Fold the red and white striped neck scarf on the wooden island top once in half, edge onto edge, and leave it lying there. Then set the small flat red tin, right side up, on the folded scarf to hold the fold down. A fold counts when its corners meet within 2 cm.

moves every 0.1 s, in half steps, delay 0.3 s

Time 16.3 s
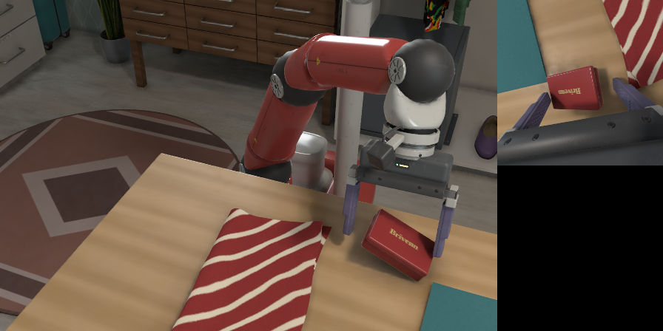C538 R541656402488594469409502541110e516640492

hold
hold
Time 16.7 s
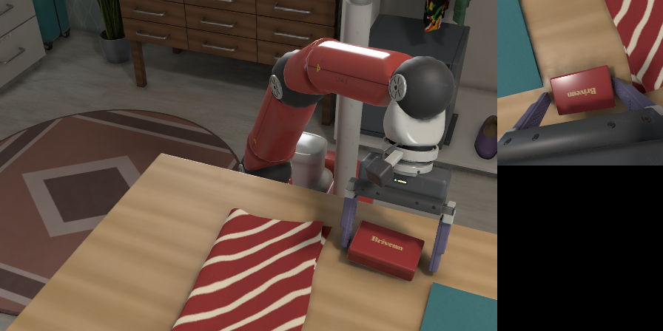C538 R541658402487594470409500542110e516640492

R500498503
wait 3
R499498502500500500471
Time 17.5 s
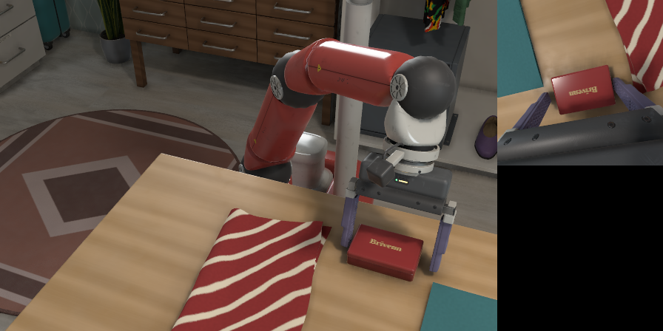C538 R541658402487595470409500542102e516640491

hold
hold
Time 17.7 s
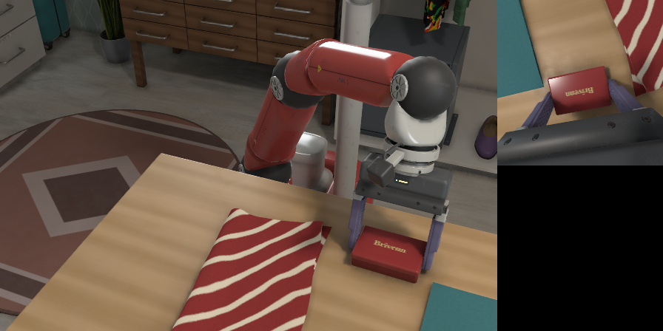C538 R541658402487595470409500542090e516640491

hold
hold
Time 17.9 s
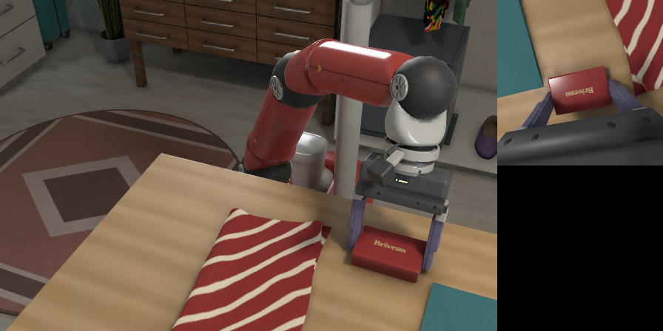C538 R541658402487595470409500542090e516640491

R491478506
R479460510500498500500
R454454517500494500500
R432460524500488500500
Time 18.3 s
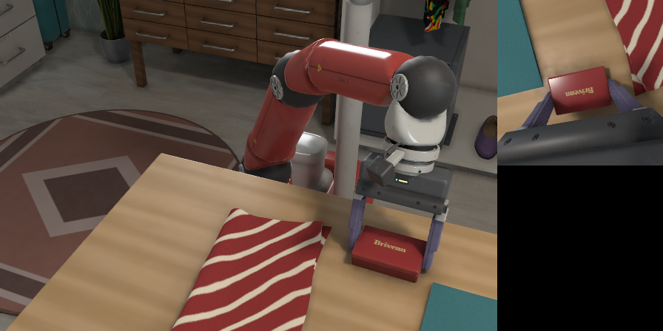C538 R541658402486595470409500542090e516641491

R419472529500484500500
R415486531500482500500
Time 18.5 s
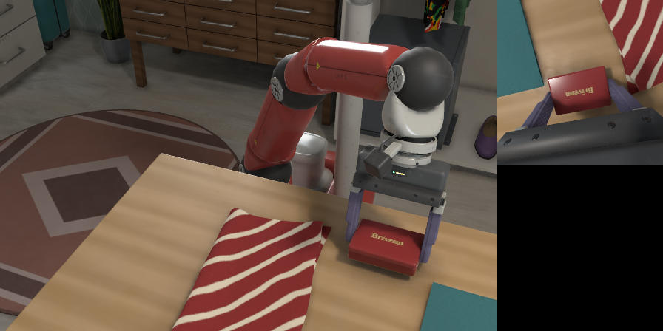C538 R538653403487595470409500540090e515640491

R412498532500482500500
R416506529500482500500
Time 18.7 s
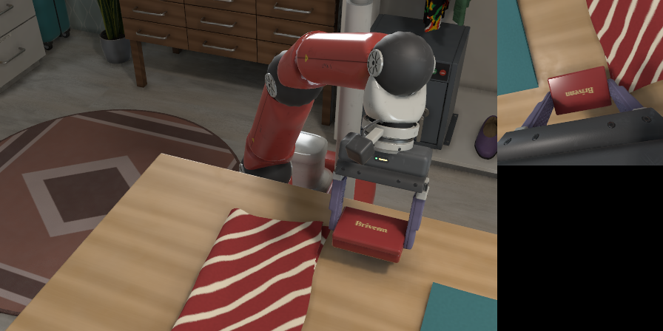C538 R530650405489595470407500536090e510637496

R434520525500486500500
R453534518499490502500
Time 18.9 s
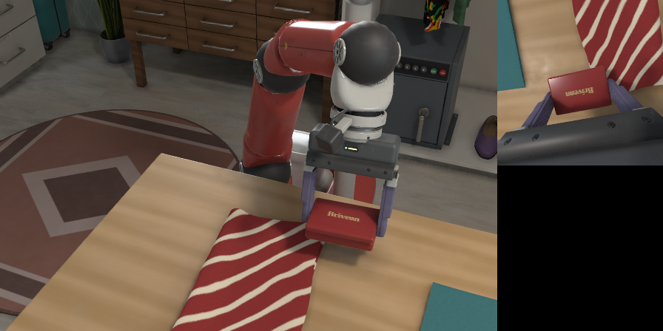C538 R521649408491595469404500529090e506634503

R475534512
R490526508500498500500
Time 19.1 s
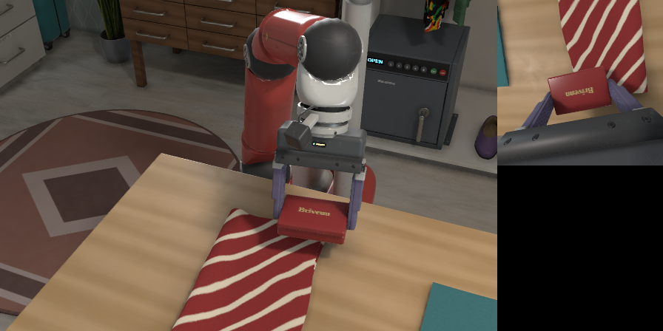C538 R512650411493595469403500523090e503632509

R498514503
hold
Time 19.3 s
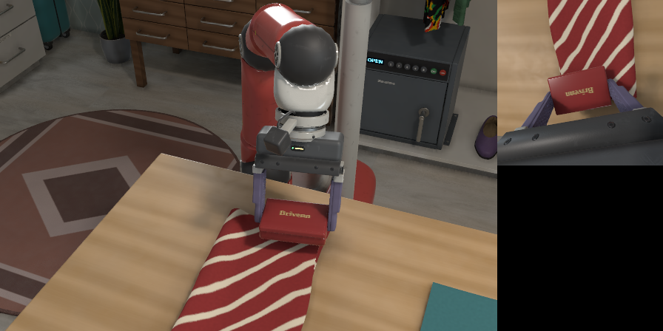C538 R508655413493594468402500520090e502631513

hold
R499498502500500500520
